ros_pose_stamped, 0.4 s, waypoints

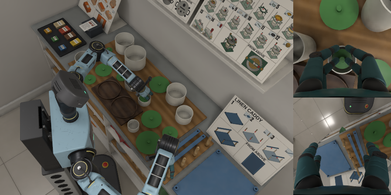R 420 -249 275, 0 0 -100, 0 100 0, 112, tips 19 -66 131, 19 66 131, -19 66 131, -19 -66 131. L 477 277 75, 33 23 -91, 56 -83 -1, 12, tips 19 15 131, 19 -14 131, -19 -15 131, -19 15 131. Base. Camera 189 -650 1492, 17 53 -83, 97 -25 4
right_pose: {position: {x: 0.4202, y: -0.2491, z: 0.2745}, orientation: {x: 0.000, y: -1.000, z: 0.001, w: 0.001}}
right_gripper: {position: 0.1117}
right_thumb: {thumb_x: 0.0186, thumb_y: -0.0659, thumb_z: 0.1311}
right_index: {index_x: 0.0186, index_y: 0.0657, index_z: 0.1312}
right_middle: {middle_x: -0.0186, middle_y: 0.0657, middle_z: 0.1312}
right_ring: {ring_x: -0.0186, ring_y: -0.0657, ring_z: 0.1312}
left_pose: {position: {x: 0.4767, y: 0.2774, z: 0.0745}, orientation: {x: -0.935, y: -0.288, z: -0.198, w: 0.065}}
left_gripper: {position: 0.0120}
left_thumb: {thumb_x: 0.0186, thumb_y: 0.0145, thumb_z: 0.1312}
left_index: {index_x: 0.0186, index_y: -0.0137, index_z: 0.1308}
left_middle: {middle_x: -0.0186, middle_y: -0.0149, middle_z: 0.1311}
left_ring: {ring_x: -0.0186, ring_y: 0.0148, ring_z: 0.1308}
base: {forward: 0.0000, left: 0.0000, turn_left: 0.000}

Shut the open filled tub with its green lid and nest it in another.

right_pose: {position: {x: 0.4200, y: -0.2492, z: 0.2746}, orientation: {x: 0.000, y: -1.000, z: 0.001, w: 0.001}}
left_pose: {position: {x: 0.4759, y: 0.2828, z: 0.0856}, orientation: {x: -0.933, y: -0.292, z: -0.200, w: 0.064}}
left_gripper: {position: 0.0148}
left_thumb: {thumb_x: 0.0186, thumb_y: 0.0146, thumb_z: 0.1309}
left_index: {index_x: 0.0186, index_y: -0.0153, index_z: 0.1311}
left_middle: {middle_x: -0.0186, middle_y: -0.0158, middle_z: 0.1309}
left_ring: {ring_x: -0.0186, ring_y: 0.0165, ring_z: 0.1311}
base: {forward: -0.0001, left: -0.0001, turn_left: 0.000}
